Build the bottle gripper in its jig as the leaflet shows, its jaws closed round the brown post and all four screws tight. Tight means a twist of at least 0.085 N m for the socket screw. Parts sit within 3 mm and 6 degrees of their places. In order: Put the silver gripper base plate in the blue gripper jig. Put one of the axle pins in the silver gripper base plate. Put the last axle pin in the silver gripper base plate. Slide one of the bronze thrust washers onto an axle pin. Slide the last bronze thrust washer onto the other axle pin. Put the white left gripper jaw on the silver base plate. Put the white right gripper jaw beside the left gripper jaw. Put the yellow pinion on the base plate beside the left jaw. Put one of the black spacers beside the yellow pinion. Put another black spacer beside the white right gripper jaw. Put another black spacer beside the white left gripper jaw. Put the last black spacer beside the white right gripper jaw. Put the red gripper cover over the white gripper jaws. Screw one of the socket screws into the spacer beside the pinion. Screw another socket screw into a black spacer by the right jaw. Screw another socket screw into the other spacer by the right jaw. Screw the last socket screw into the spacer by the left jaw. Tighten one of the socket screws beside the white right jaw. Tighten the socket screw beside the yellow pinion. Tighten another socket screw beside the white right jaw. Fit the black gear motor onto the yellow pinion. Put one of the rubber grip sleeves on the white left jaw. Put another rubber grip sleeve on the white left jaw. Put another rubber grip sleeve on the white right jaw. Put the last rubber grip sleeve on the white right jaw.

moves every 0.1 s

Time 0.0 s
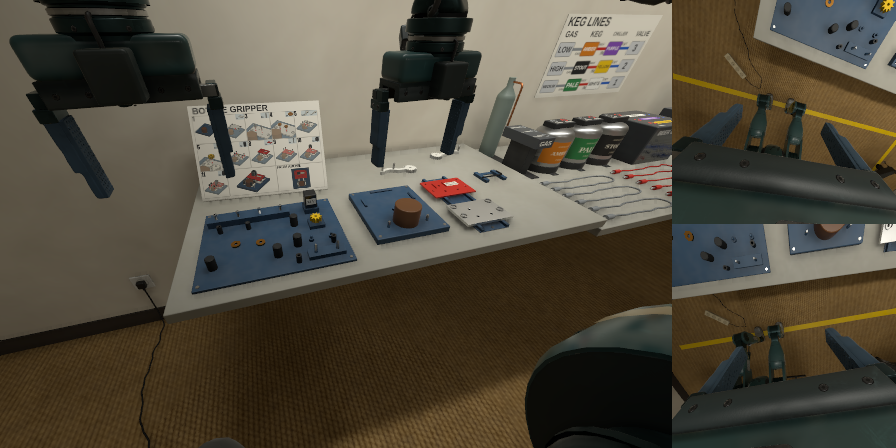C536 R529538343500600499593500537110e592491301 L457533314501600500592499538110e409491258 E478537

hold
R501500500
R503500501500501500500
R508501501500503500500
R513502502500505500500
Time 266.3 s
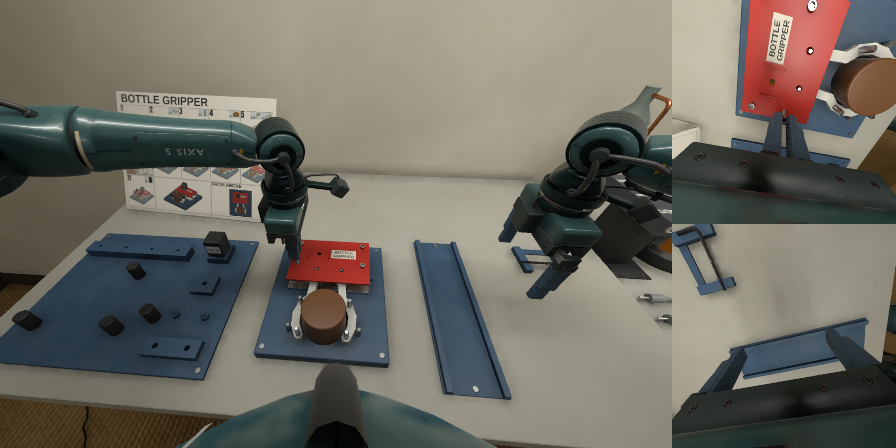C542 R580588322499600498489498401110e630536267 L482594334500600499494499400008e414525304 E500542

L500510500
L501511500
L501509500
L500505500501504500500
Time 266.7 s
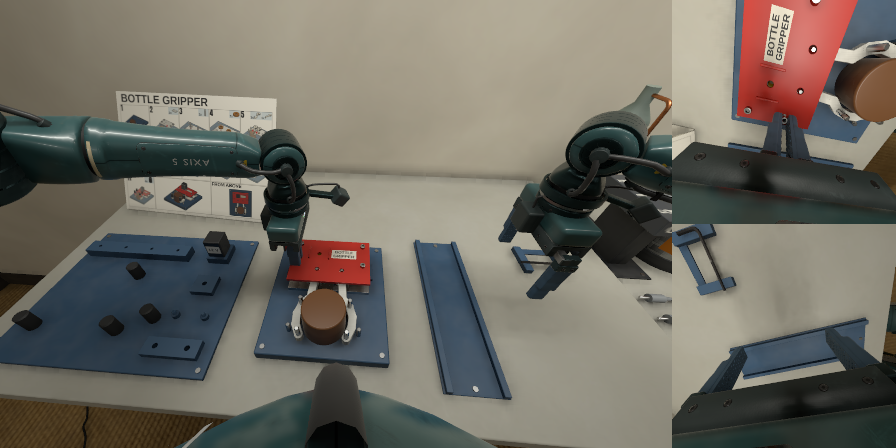C542 R580588322499600498489498401110e630536267 L482599334500600499493499400008e415527305 E500542

L500502500501524500500
L500501500500546500500
L500501500500557500500
L500501500500559500500
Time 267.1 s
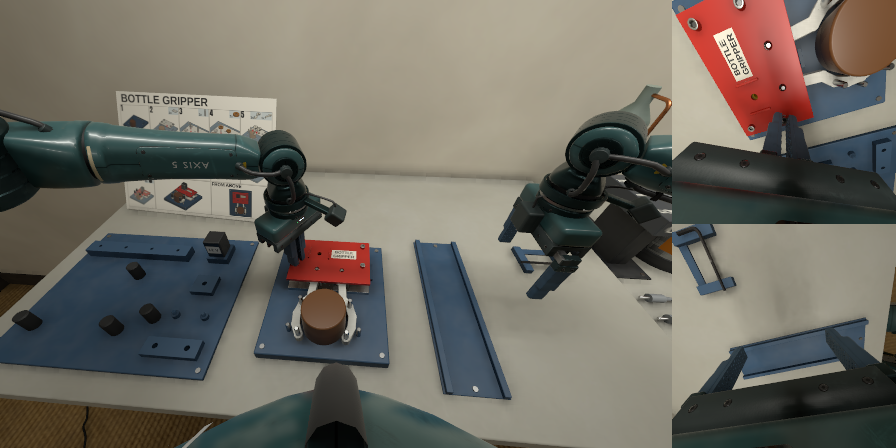C542 R580588322499600498489498401110e630536267 L482599334500600500433500426008e414529305 E500542

L500501500500559500500
L500501500500558500500
L499501499500559500500e500501500
L499501499500559500500
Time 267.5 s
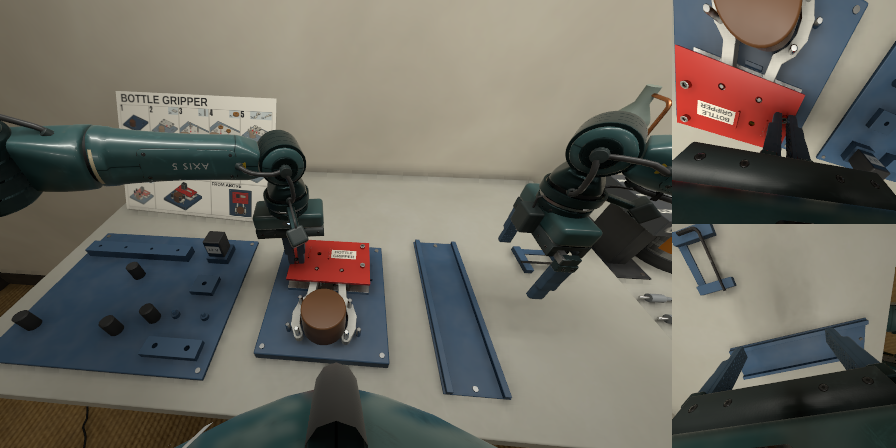C542 R580588322499600498489498401110e630536267 L482599334501600500400500492008e414530305 E500542

L499501500500559501500
L499501500500558501500
L499501500500559500500
L499501500500558500500
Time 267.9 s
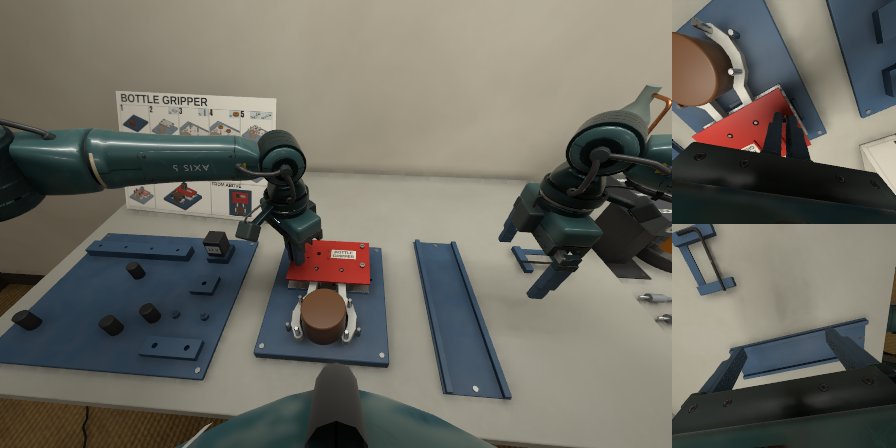C542 R580588322499600498489498401110e630536267 L482598334501600499439501579008e414531305 E500542

L499501500500558500500
L499501500500558500500e500500500
L499501500501559501500
L499501501501559501500
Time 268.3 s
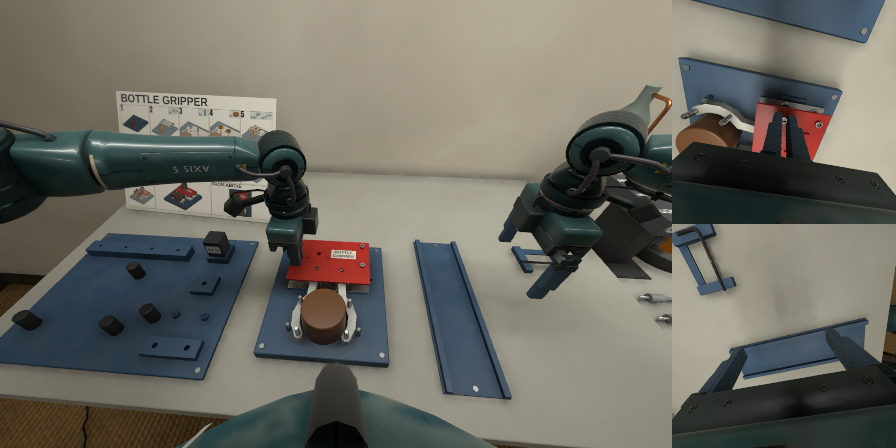C542 R580588322499600498489498401110e630536267 L482599334500600500521500598008e414532305 E500542

L499501501500559500500
L499501501500558500500
L499501501500558500500
L499501501500559501500
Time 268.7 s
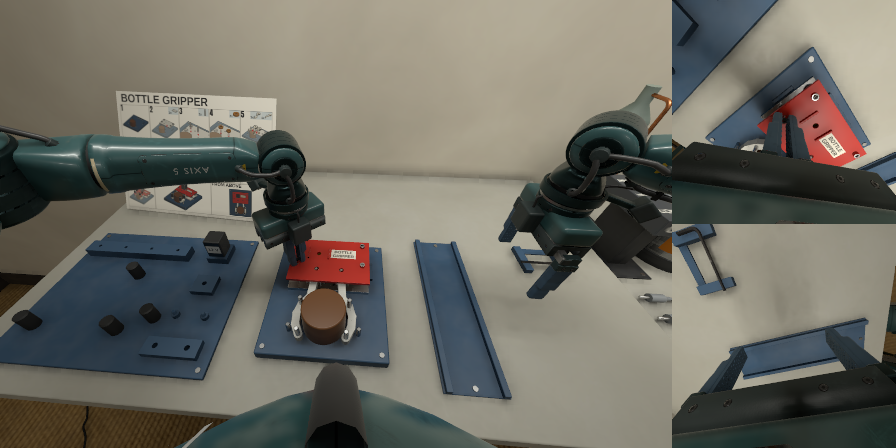C542 R580588322499600498489498401110e630536267 L482599334501600499588500547008e413534305 E500542

L499501501501559501500e500500500
L499501501501558500500
L500501501500558500500
L500501501500558500500
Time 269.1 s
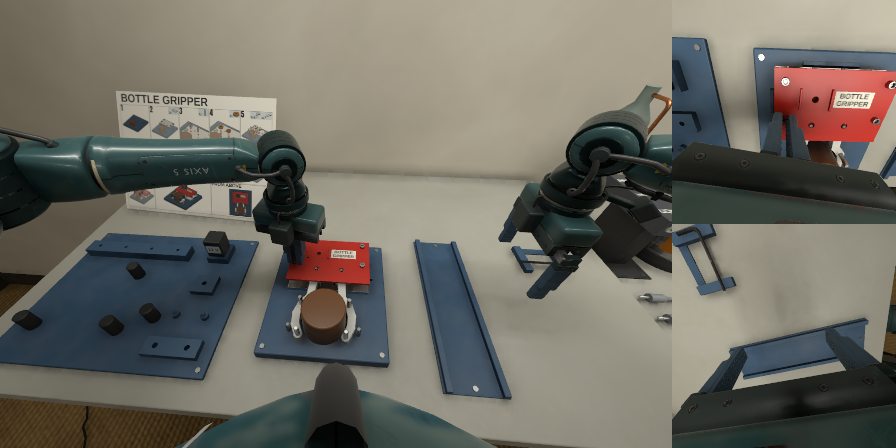C542 R580588322499600498489498401110e630536267 L482599334500600499593499464008e413534305 E500542

L500501501500559500500
L500501501501555500500e500499500
L500501501501535500500
hold
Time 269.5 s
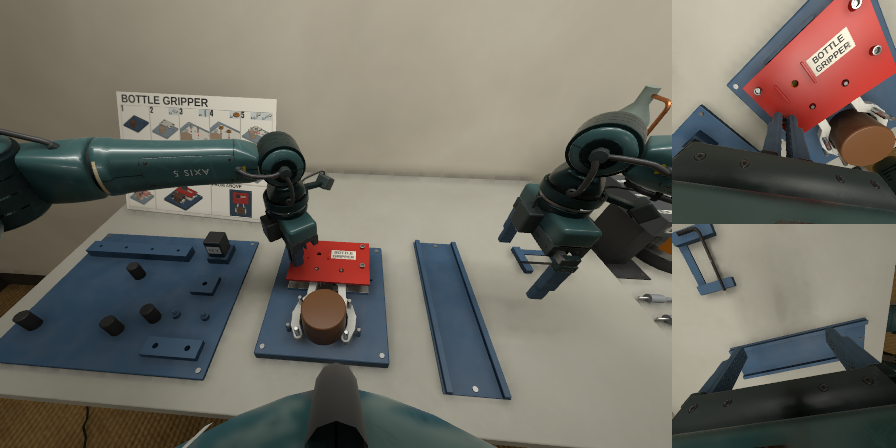C542 R580588322499600498489498401110e630536267 L482599334500600500553499415008e413535305 E500542

hold
L500501501500500500500
hold
hold
L500501501500499500510
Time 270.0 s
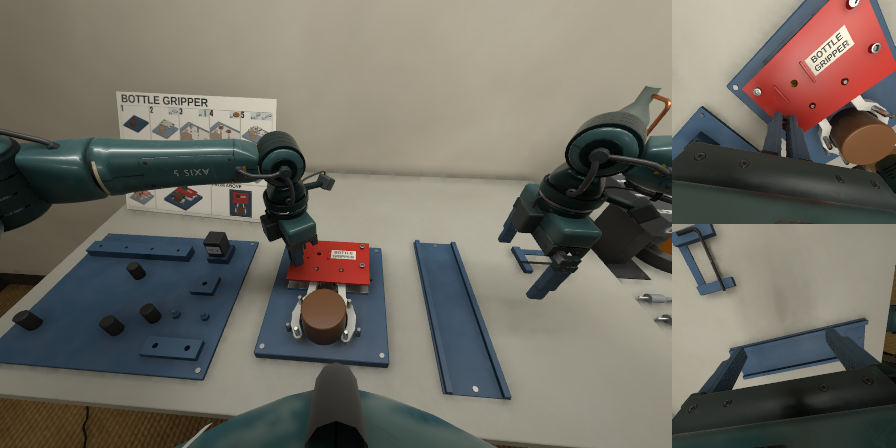C542 R580588322499600498489498401110e630536267 L482599334500600499553499415008e413535305 E500542

L500501501500499500507
hold
hold
L501499499500496500500
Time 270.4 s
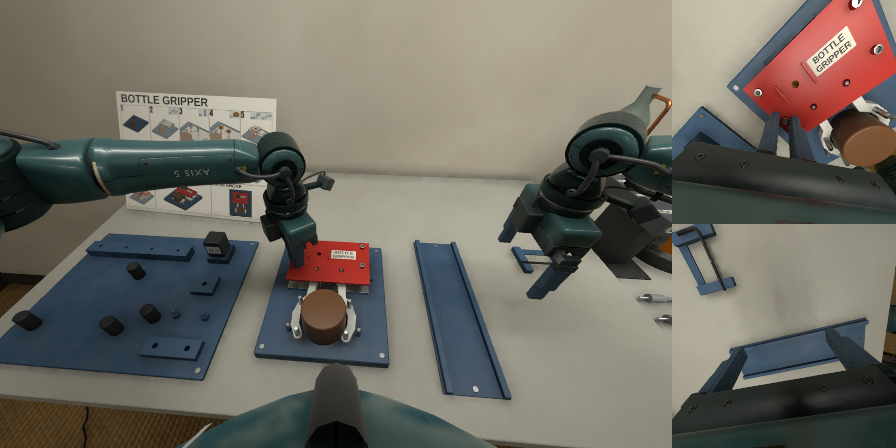C542 R580588322499600498489498401110e630536267 L482599334500600499553499415015e413535305 E500542

L501499500500475500500
L500499500500453500500
L500499500500442500500
L500500500500440500500e501495500
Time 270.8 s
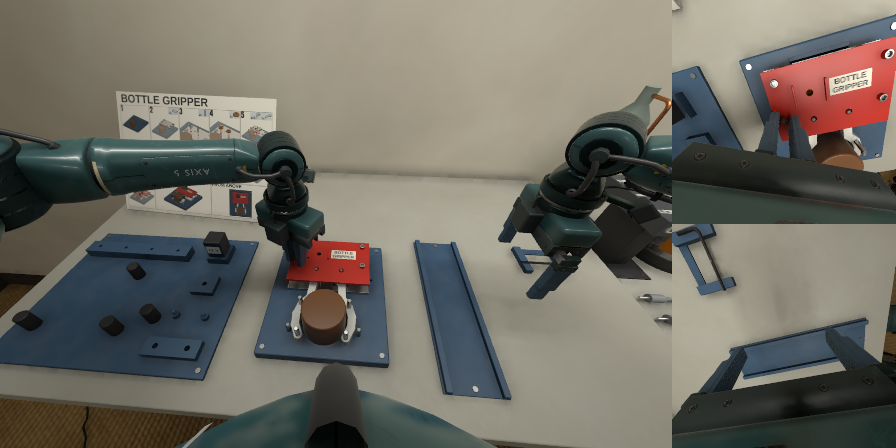C542 R580588322499600498489498401110e630536267 L482599334500600499591500458015e413535305 E500542

L501500500500439500500
L500499500500439500500
L500499500500439500500
L500500500500439500500
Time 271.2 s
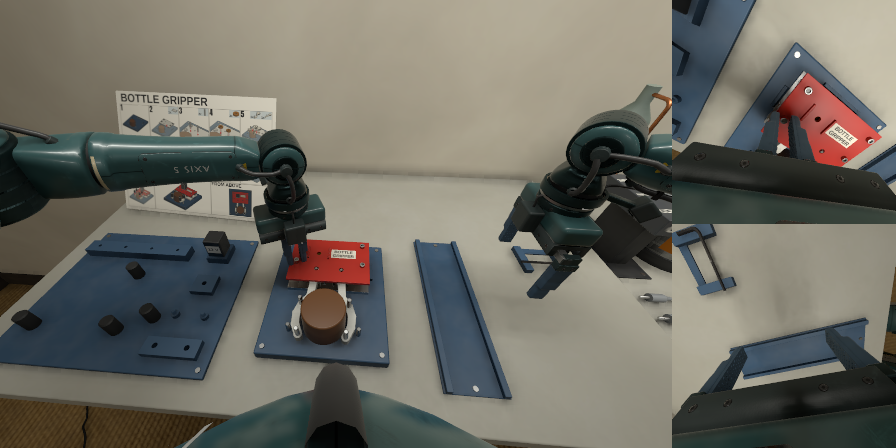C542 R580588322499600498489498401110e630536267 L482598334500600499589500545015e414533305 E500542

L500500500500440500500
L500500500500440500500e501495500
L500500500500439500500
L500500500500439499500
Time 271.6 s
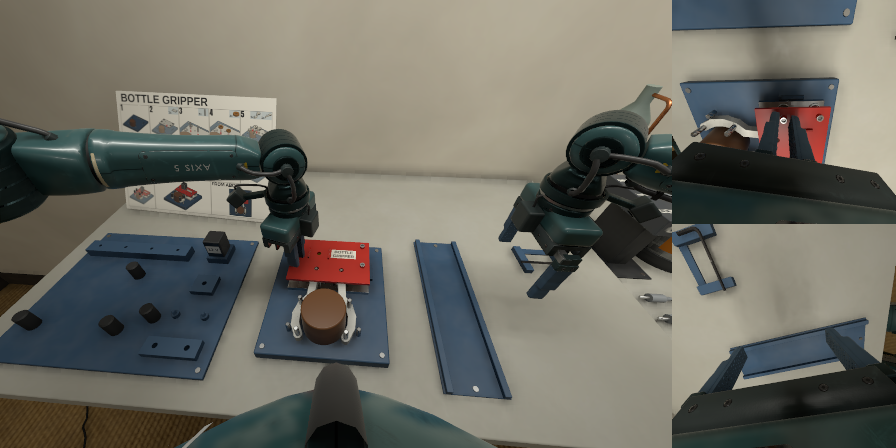C542 R580588322499600498489498401110e630536267 L482598334500600499532501595015e414532305 E500542

L500501500500440499500
L500500500500440500500
L500500499500440501500
L500500500500439500500e501495500
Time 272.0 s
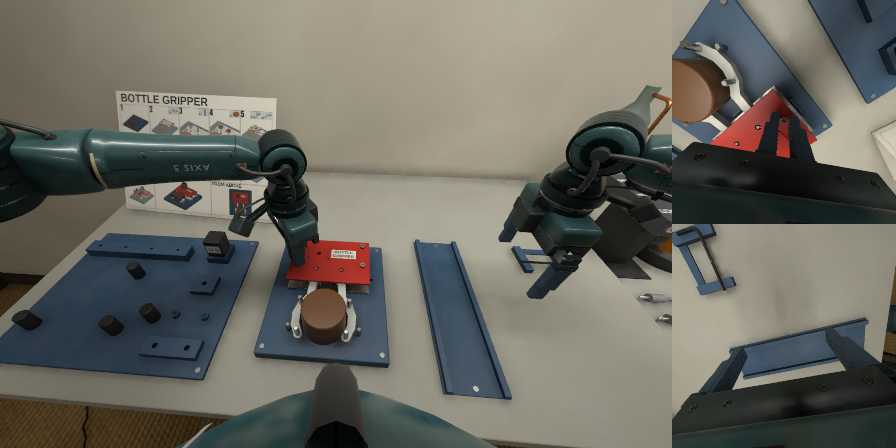C542 R580588322499600498489498401110e630536267 L482598334500600499436500577015e414532305 E500542

L500500500500440500500
L500500500500439500500
L500500500500439500500
L500500500500439500500e502494500
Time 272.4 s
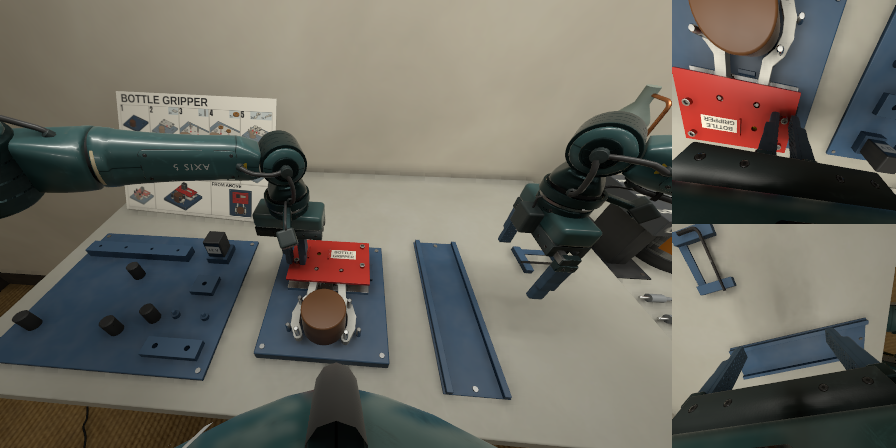C542 R580588322499600498489498401110e630536267 L482599334500600499400500510015e414530305 E500542

L500500500500440500500
L500500500500439500500
L500500500500440500500
L500500500500439500500
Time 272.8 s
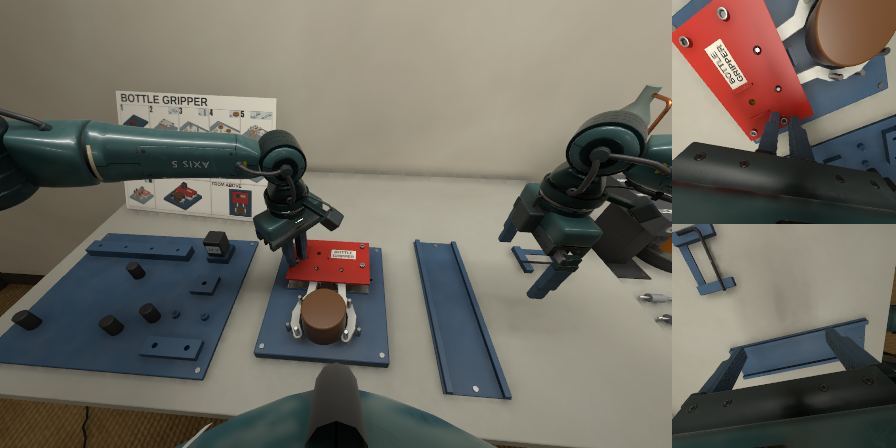C542 R580588322499600498489498401110e630536267 L482598334500600499439500421015e414528305 E500542

L500500500500440500500
L500500500500444500485
L500500500500465500500e502495500
L500500500500487500500
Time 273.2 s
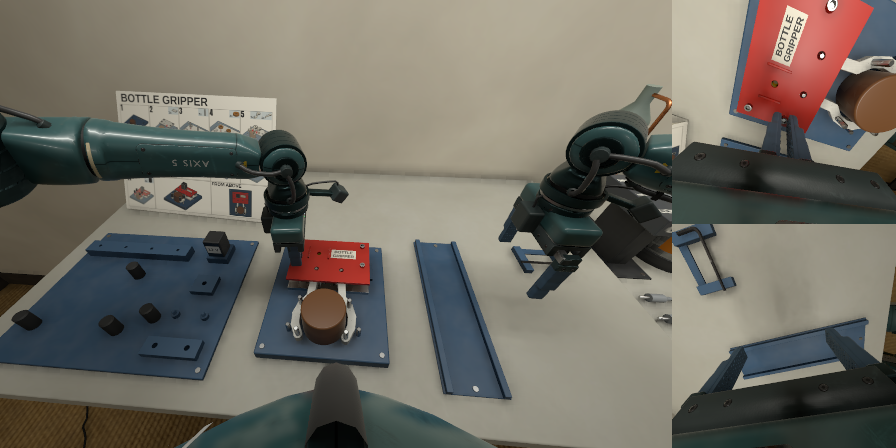C542 R580588322499600498489498401110e630536267 L482598334500600500509500400009e415527305 E500542

hold
L500500500500504500500
L500500500500525500500
L500500500500547500500
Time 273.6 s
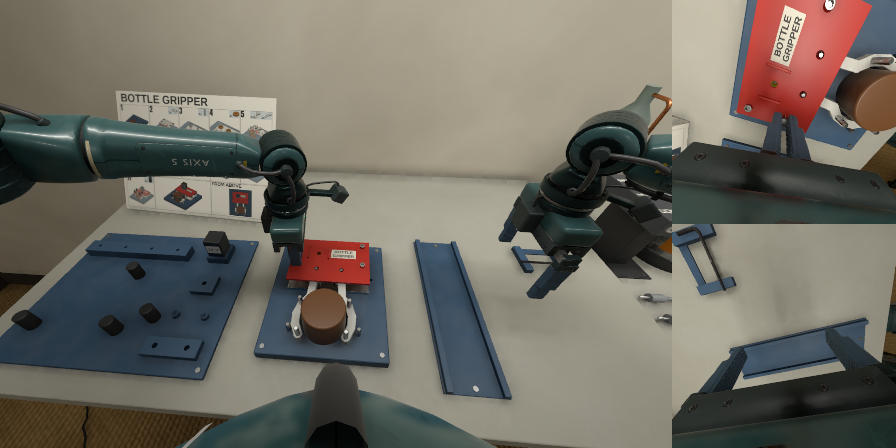C542 R580588322499600498489498401110e630536267 L482598334500600500496500400009e415527305 E500542

L500500500500558500500
L500500500500560500500
L500500500500561500500
L500500500500560500500
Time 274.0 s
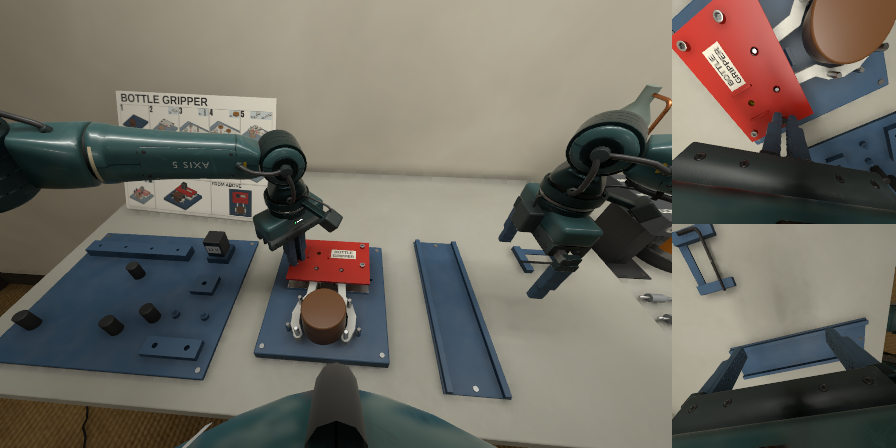C542 R580588322499600498489498401110e630536267 L482598334500600499428500431009e414529305 E500542

L500500500500561500500e500501500
L500500500500560500500
L500500500500561500500
L500500500500561500500
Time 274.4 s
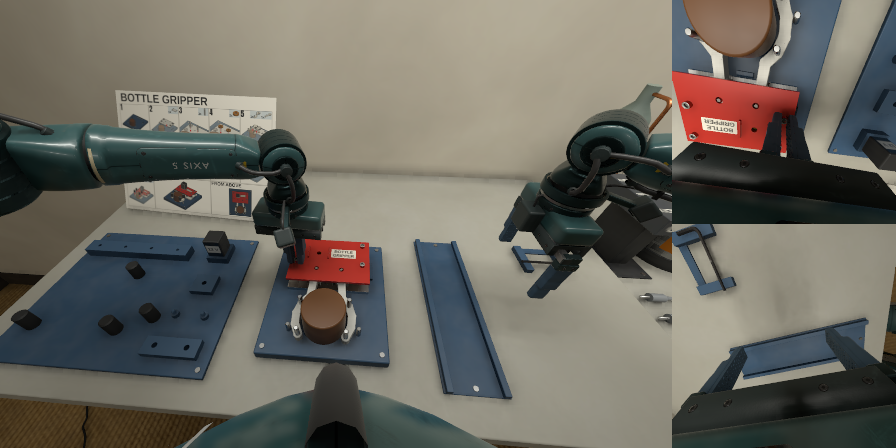C542 R580588322499600498489498401110e630536267 L482598334500600499401500513009e414530305 E500542

L500500500500560500500
L501500500500560500500
L501500500500561500500e500499500
L501500500500561500500
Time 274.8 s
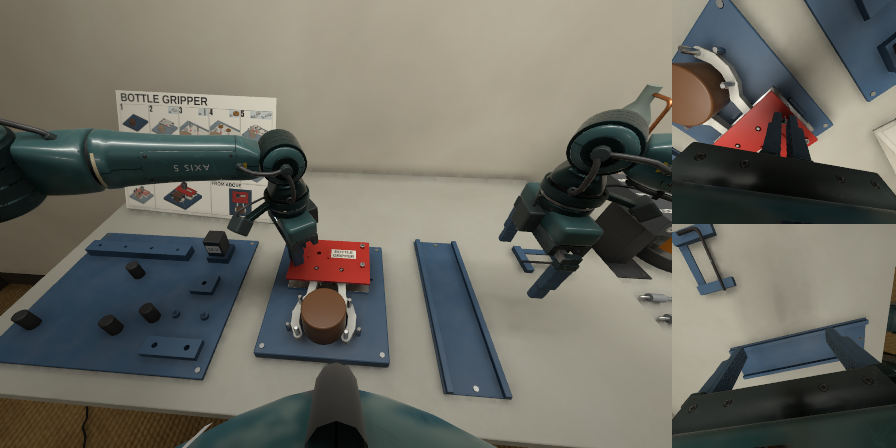C542 R580588322499600498489498401110e630536267 L482598334500600499458501591009e414531305 E500542

L501500500500561500500
L500500500500560500500
L500500500500560499500
L500500500500561500500
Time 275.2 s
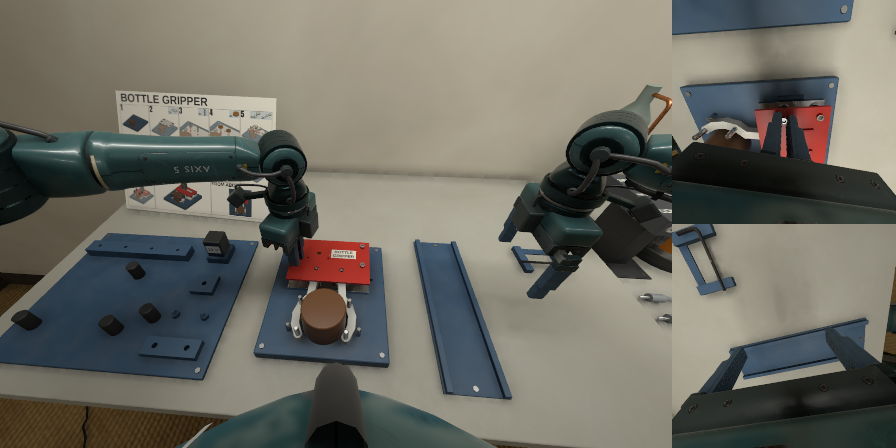C542 R580588322499600498489498401110e630536267 L482599334500600499545500589009e414533305 E500542

L500500500500561500500
L500500500500560500500e500500500
L500500500500560500500
L500500500500561500500
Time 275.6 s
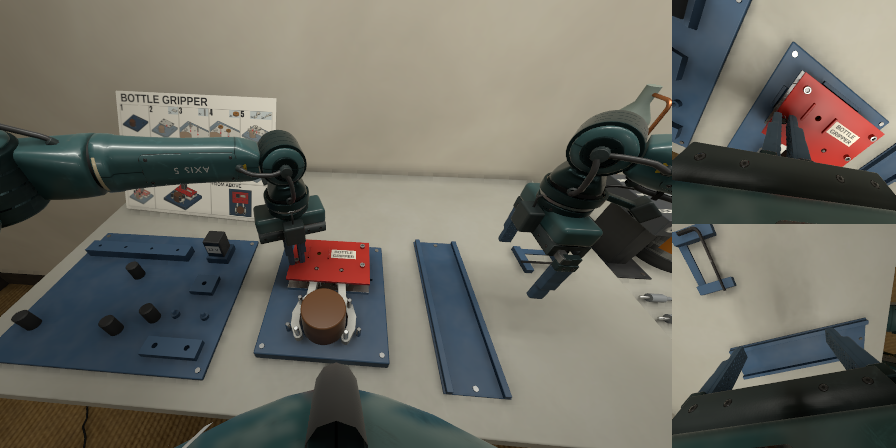C542 R580588322499600498489498401110e630536267 L482599334500600499598500520009e413533305 E500542

L500500500500560500500
L500500500500560500500
L500500500500561500500e500500500
L500500500500557500500
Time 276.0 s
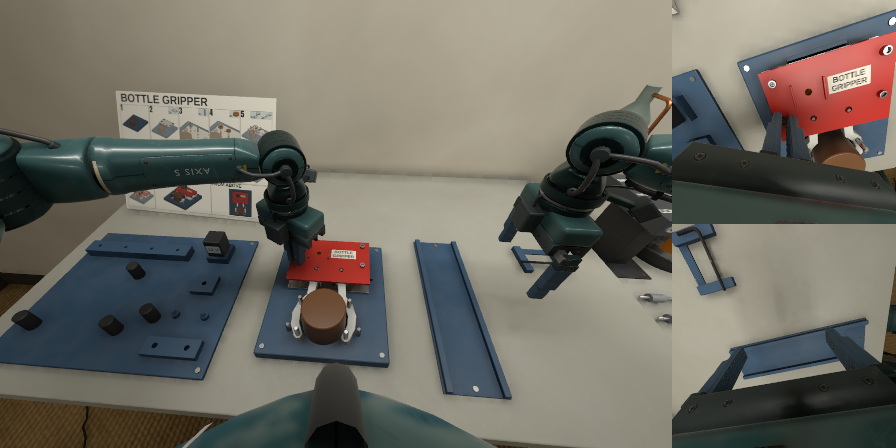C542 R580588322499600498489498401110e630536267 L482599334500600499577499436009e413535305 E500542

L500500500500536500500
hold
hold
L500500500500500500500
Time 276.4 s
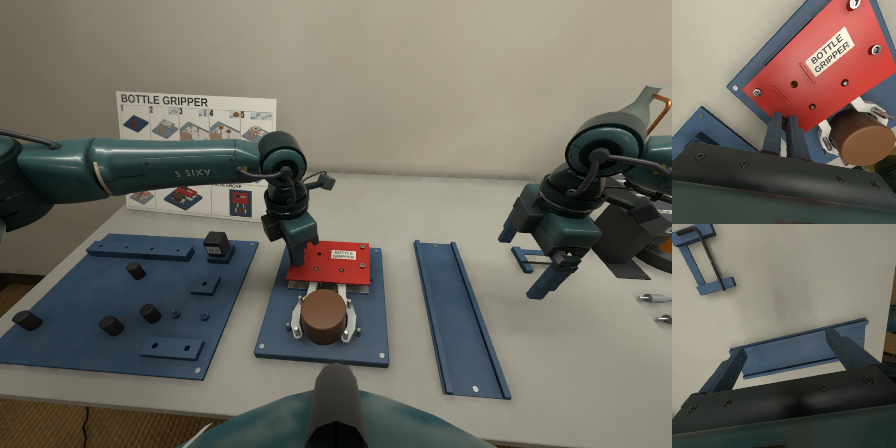C542 R580588322499600498489498401110e630536267 L482599334500600499553499415009e413535305 E500542

L500500500500500500510
L500500500500500500506
hold
hold
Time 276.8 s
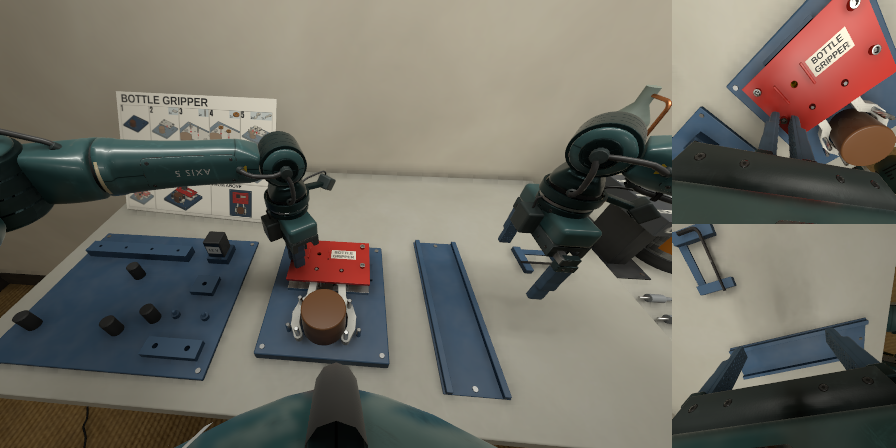C542 R580588322499600498489498401110e630536267 L482599334500600499553499415015e413535305 E500542

L500500500500496500500
L500500500500475500500
L500500500500453500500
L500500500500442500500e501495500
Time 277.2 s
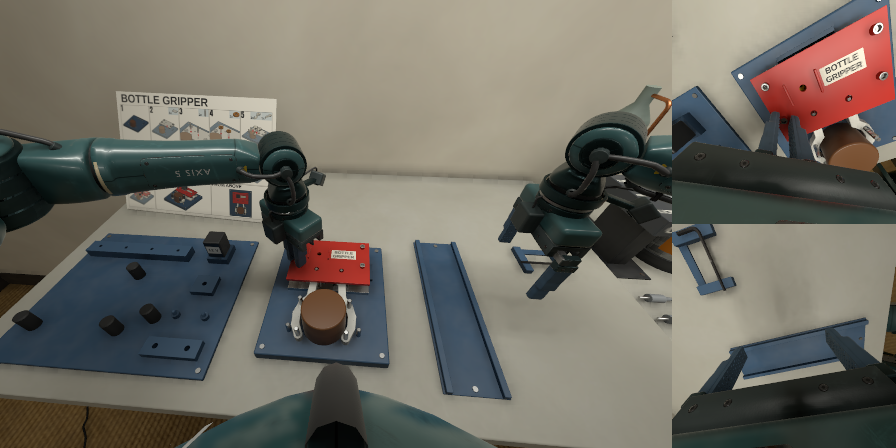C542 R580588322499600498489498401110e630536267 L482599334500600499572499431015e413535305 E500542

L500500500500439500500
L500500500500439500500
L500500500500440500500
L500500500500439500500
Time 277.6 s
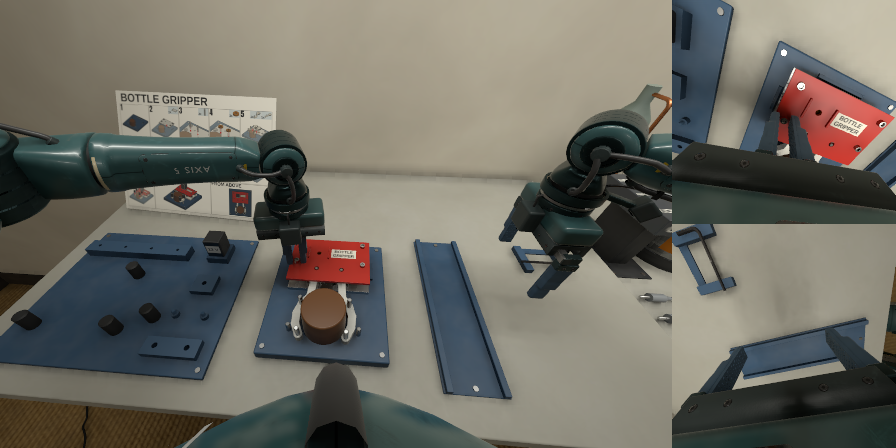C542 R580588322499600498489498401110e630536267 L482599334500600499597500524015e414533305 E500542

L500500500500440500500
L500500500500440500500
L500500500500440500500e501495500
L500500500500439500500
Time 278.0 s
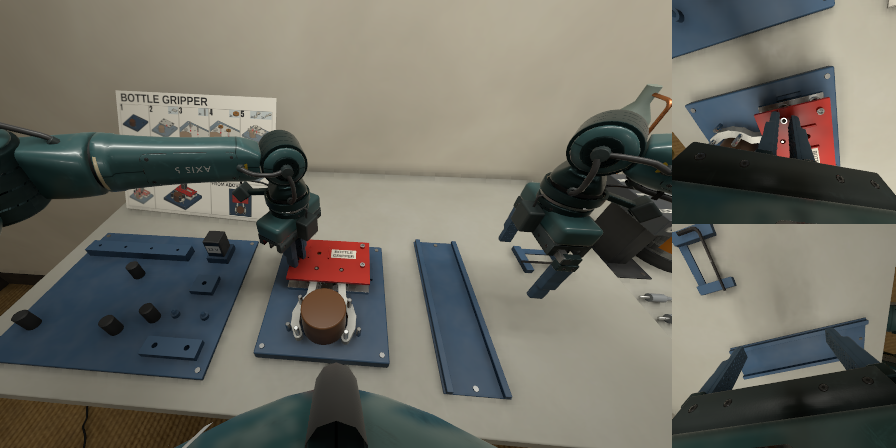C542 R580588322499600498489498401110e630536267 L482599334500600499552501585015e414532305 E500542

L500500500500439499500
L500500500500440499500
L500500500500440500500
L500500500500440500500e501495500
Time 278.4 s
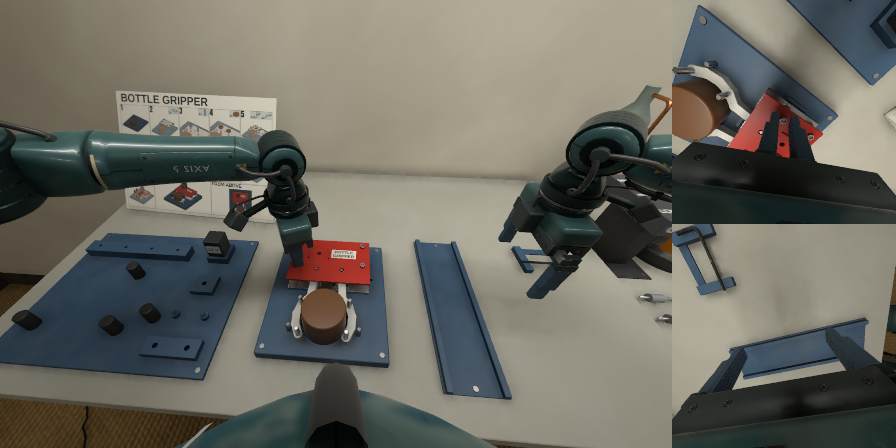C542 R580588322499600498489498401110e630536267 L482599334500600499455501589015e414532305 E500542

L500500500500439500500
L500500500500440500500
L500500500500440500500
L500500500500440500500
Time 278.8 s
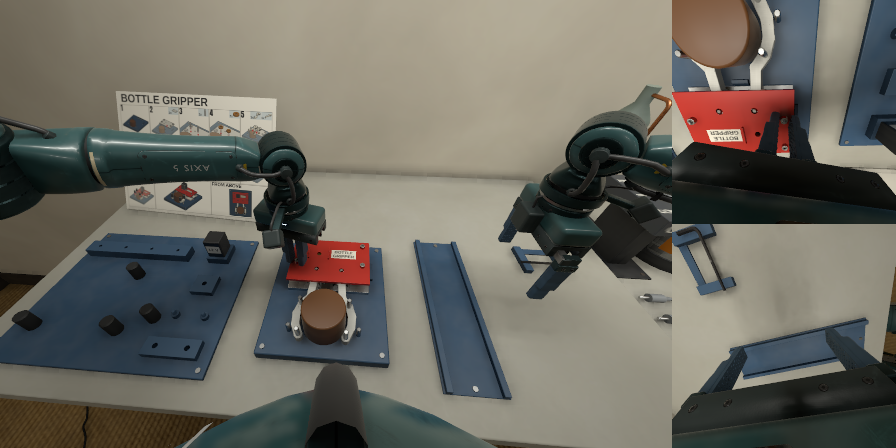C542 R580588322499600498489498401110e630536267 L482599334500600499402500521015e414531305 E500542

L500500500500440500500e502494500
L500500500500440500500
L500500500500439500500
L500500500500440500500
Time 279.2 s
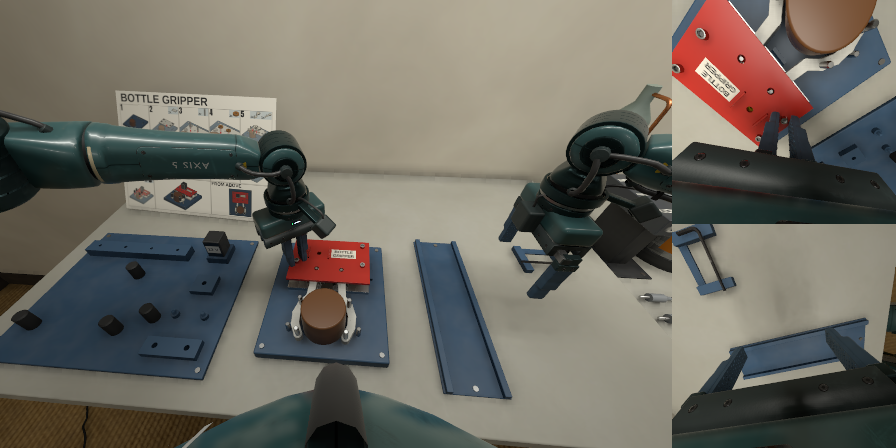C542 R580588322499600498489498401110e630536267 L482599334500600500422500437015e414529305 E500542

L500500500500439500500
L500500500500440500500
L500500500500443500486e502494500
L500500500500464500500
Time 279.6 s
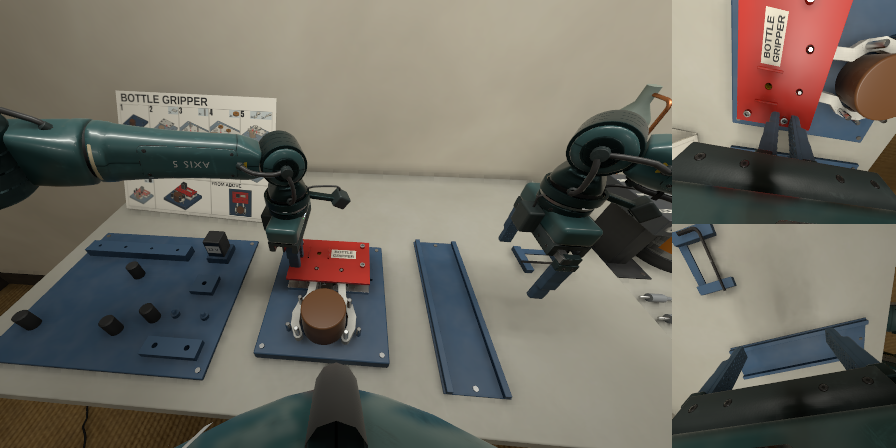C542 R580588322499600498489498401110e630536267 L482599334500600500499500400013e415527305 E500542

hold
hold
L500500500500504500500
L500500500500525500500
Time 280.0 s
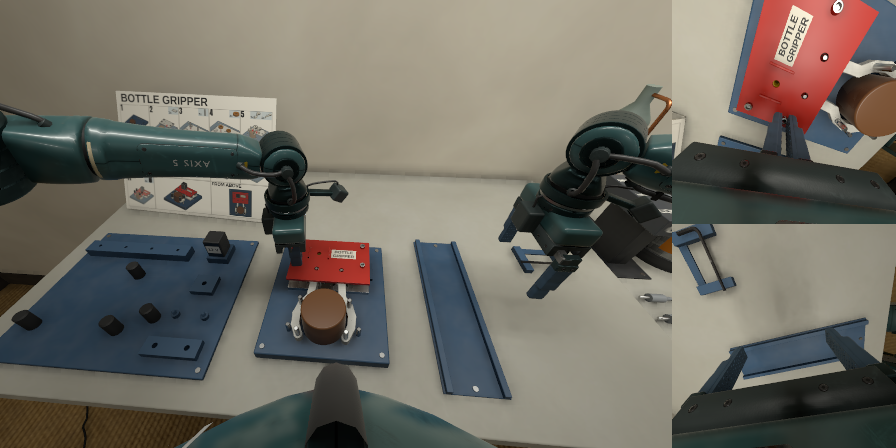C542 R580588322499600498489498401110e630536267 L482599334500600500509500400008e415527305 E500542

L500500500500547500500
L500500500500558500500
L500500500500560500500
L500500500500560500500
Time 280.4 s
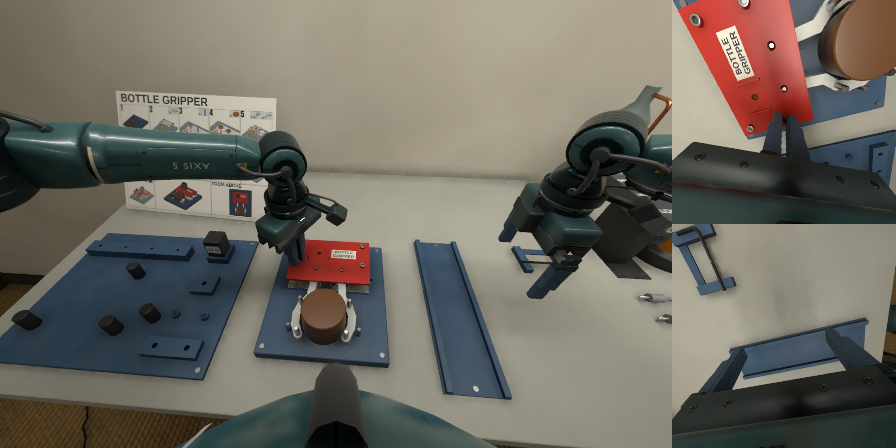C542 R580588322499600498489498401110e630536267 L482599334500600500436500423008e414529305 E500542

L500500500500561500500
L500500500500560500500e500500500
L500500500500560500500
L500500500500561501500
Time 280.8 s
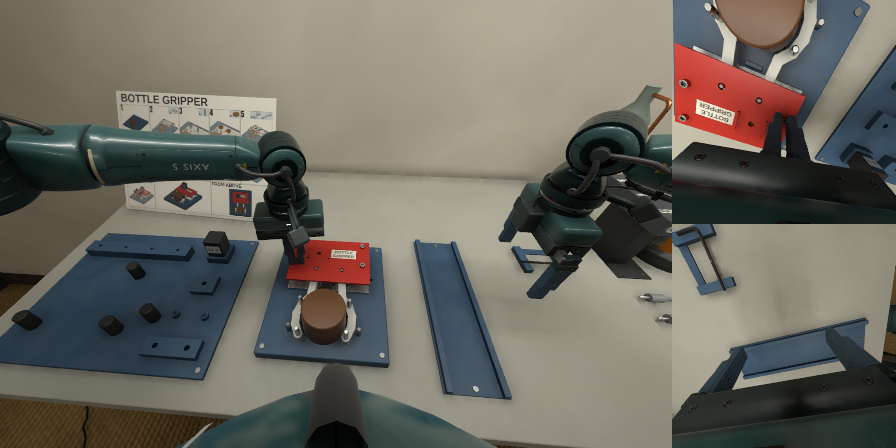C542 R580588322499600498489498401110e630536267 L482599334500600499400500502008e414530305 E500542

L500500500500561500500
L500500500500561500500
L500500500500560500500
L500500500500560500500
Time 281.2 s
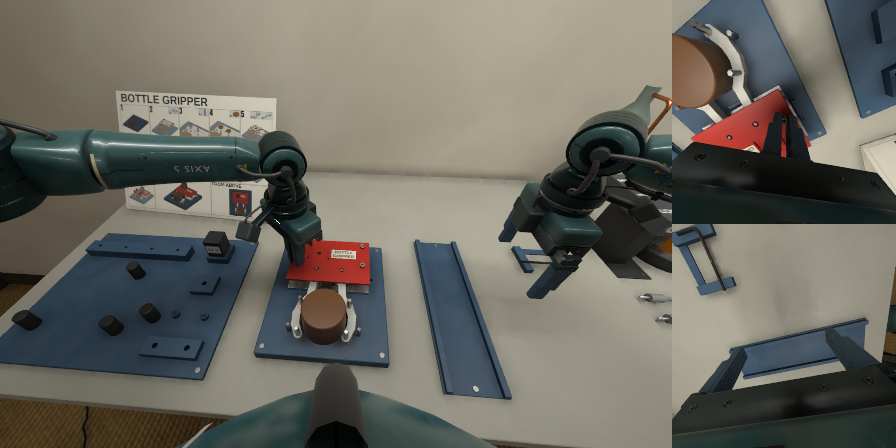C542 R580588322499600498489498401110e630536267 L482599334500600499439500579008e414532305 E500542

L500500500500561500500e500500500
L500500500500561500500
L500500500500561500500
L500500500500560500500
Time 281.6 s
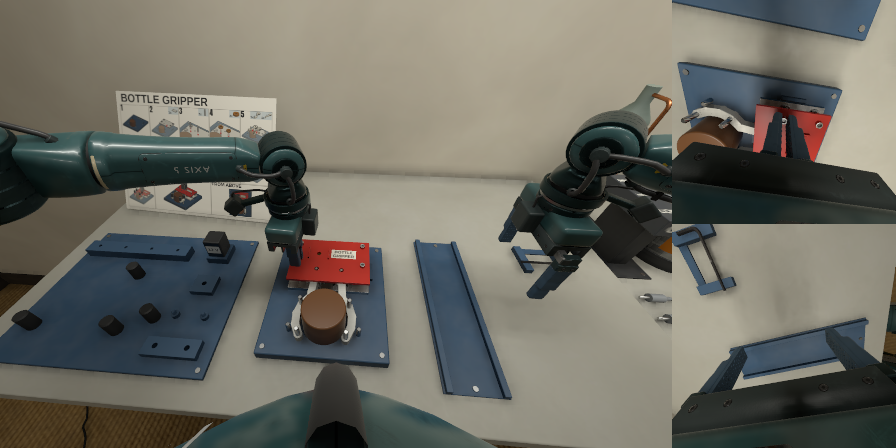C542 R580588322499600498489498401110e630536267 L482599334500600499524501597008e414533305 E500542

L500500500500561500500
L500500500500560500500
L500500500500560500500
L500500500500560500500e500500500
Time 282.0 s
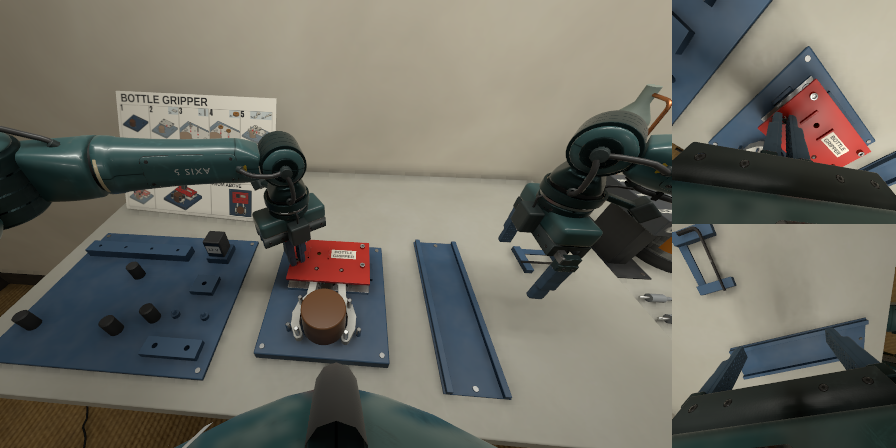C542 R580588322499600498489498401110e630536267 L482599334500600499586500551008e413534305 E500542

L500500500500561500500
L500500500500560500500
L500500500500560500500
L500500500500561500500
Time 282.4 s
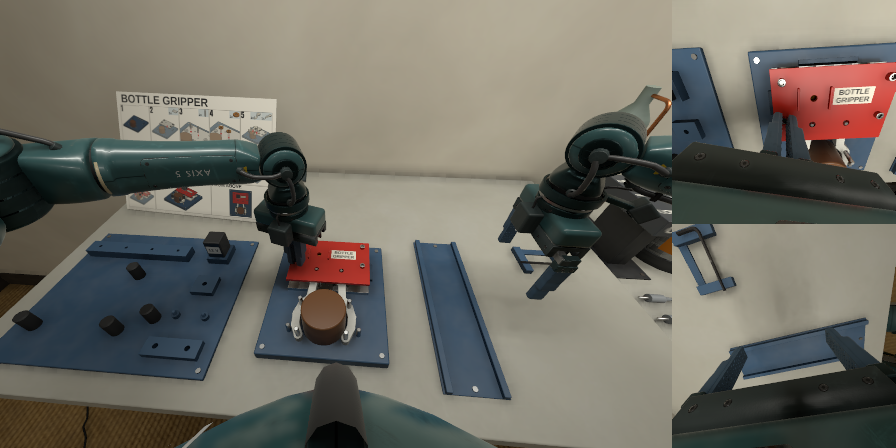C542 R580588322499600498489498401110e630536267 L482599334500600499590500456008e413535305 E500542

L500500500500557500500
L500500500500536500500e501496500
hold
hold
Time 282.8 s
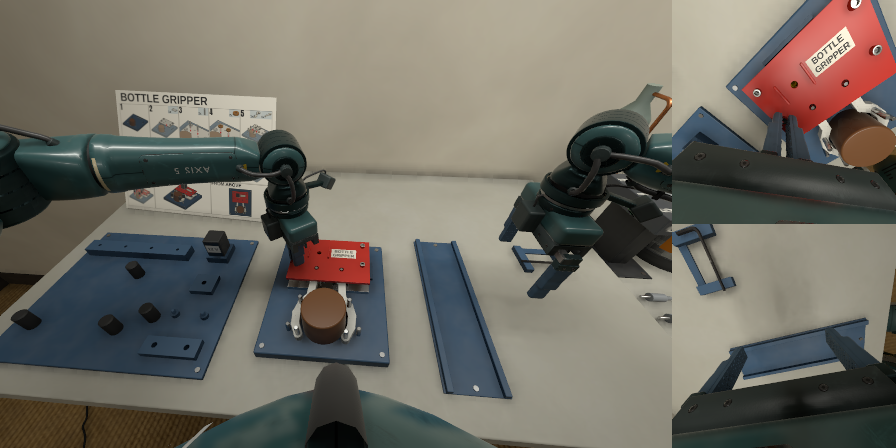C542 R580588322499600498489498401110e630536267 L482598334500600499553499415008e414533305 E500542

hold
L500500500500500500510
L500500500500500500507
hold
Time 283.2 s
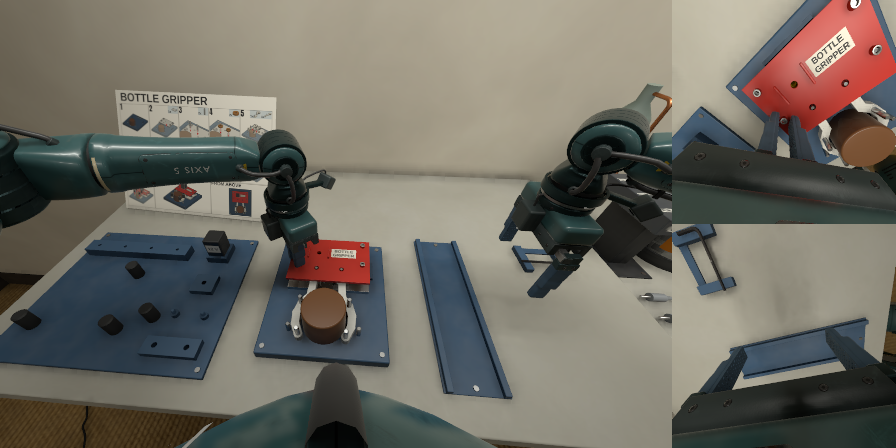C542 R580587322499600498489498401110e630536267 L482598334500600499553499415015e414533305 E500542

hold
L500500500500496500500
L500500500500475500500
L500500500500453500500
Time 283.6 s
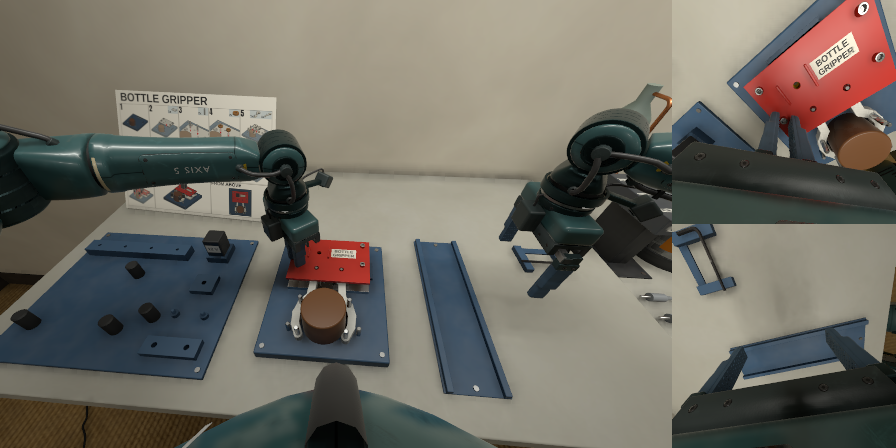C542 R580588322499600498489498401110e630536267 L482598334500600499559499419015e414533305 E500542

L500500500500442500500
L500500500500440500500
L500500500500440500500
L500500500500440500500
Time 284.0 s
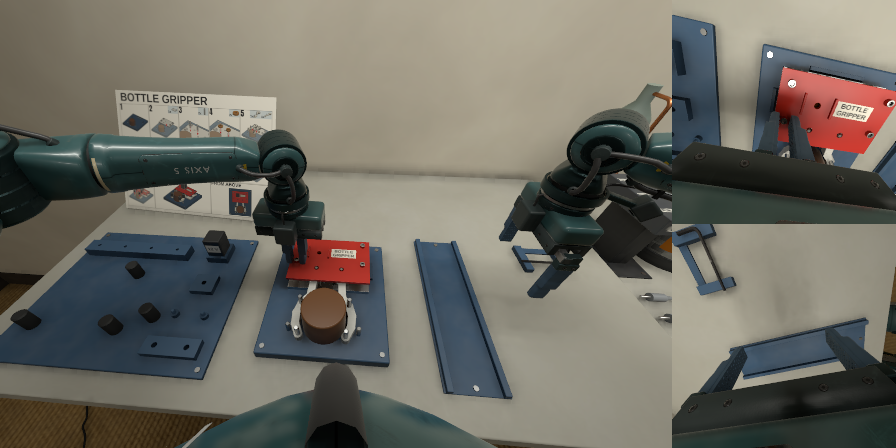C542 R580588322499600498489498401110e630536267 L482598334500600499600500501015e414534305 E500542

L500500500500439500500e500497500
L500500500500439500500
L500500500500440500500
L500500500500440500500
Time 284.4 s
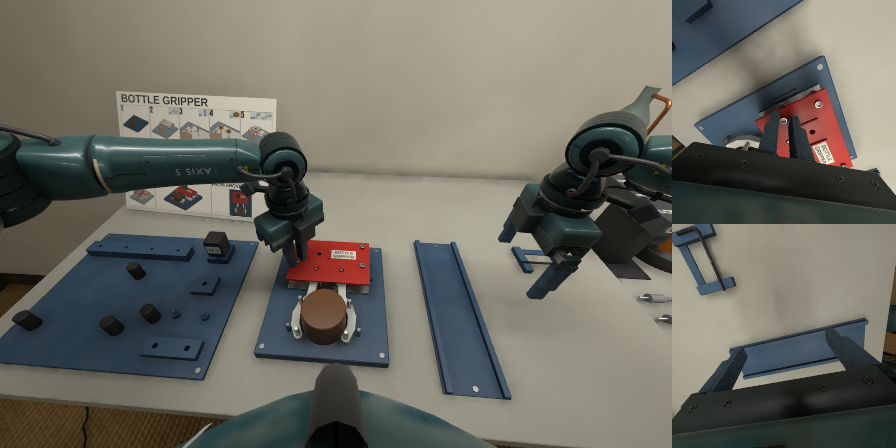C542 R580588322499600498489498401110e630536267 L482599334500600499561501579015e414534305 E500542

L500500500500439500500e501496500
L500500500500439500500
L500499500500440499500
L500500500500440499500
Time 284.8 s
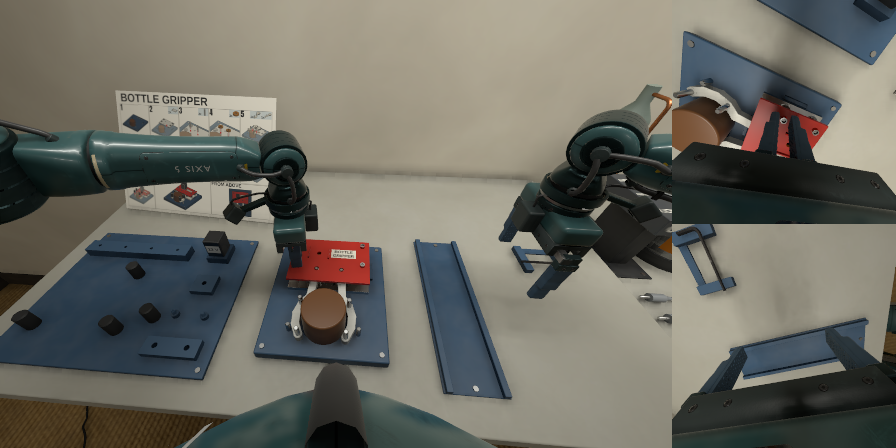C542 R580588322499600498489498401110e630536267 L482599334500600499487501599015e414532305 E500542

L500500500500440500500e501495500
L500500500500440501500
L500500500500439500500
L500500500500439500500
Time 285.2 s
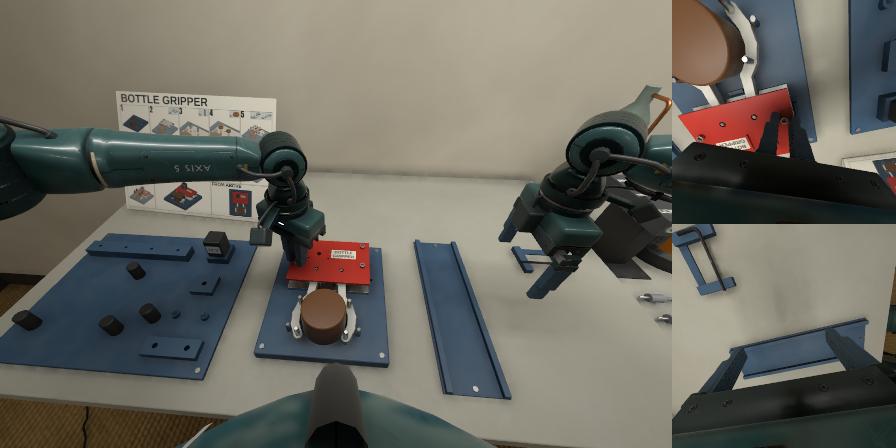C542 R580588322499600498489498401110e630536267 L482599334500600499409500542015e414531305 E500542

L500500500500440500500
L500500500500440500500e501496500
L500500500500439500500
L500500500500439500500
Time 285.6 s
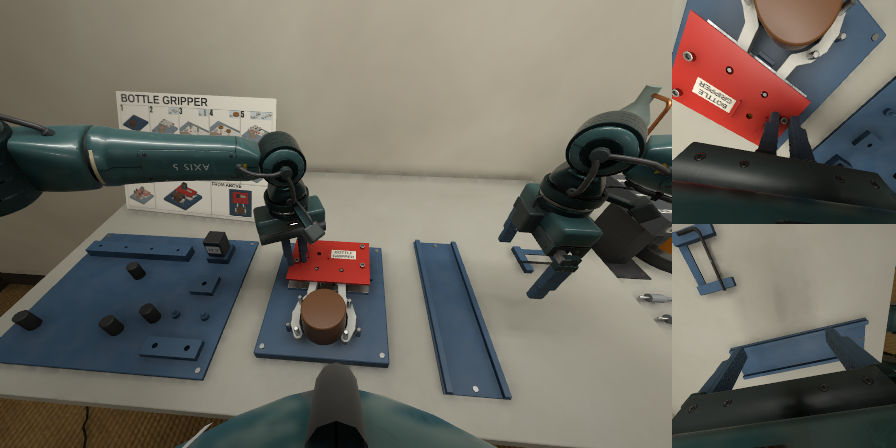C542 R580588322499600498489498401110e630536267 L482599334500600499406500466015e414530305 E500542

L500500500500440500500
L500500500500440500500e502494500
L500500499500440500500
L500500500500444500485
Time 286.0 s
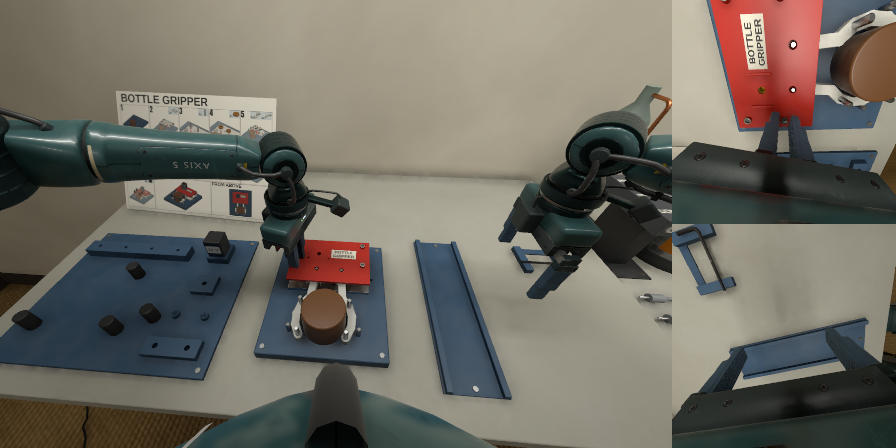C542 R580588322499600498489498401110e630536267 L482599334500600500478500402015e415528305 E500542

L500500500500464500500
L500500500500487500500
hold
hold
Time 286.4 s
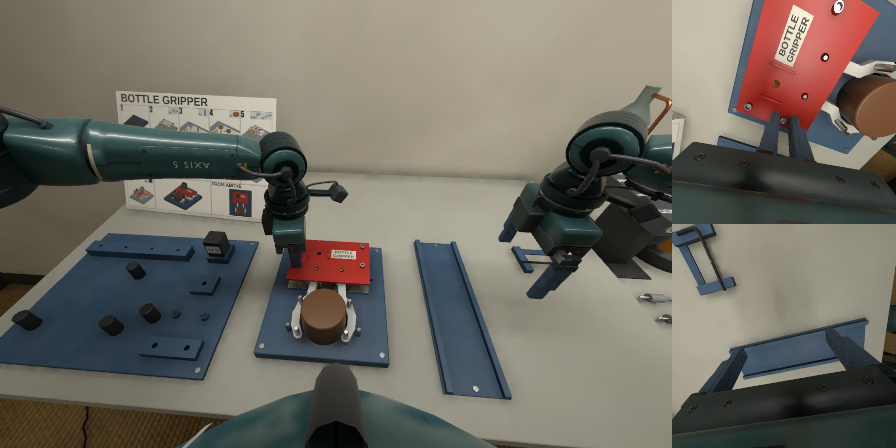C542 R580588322499600498489498401110e630536267 L482599334500600500510500401010e415528305 E500542

hold
L500500500500504500500
L500500500500525500500
L500500500500547500500
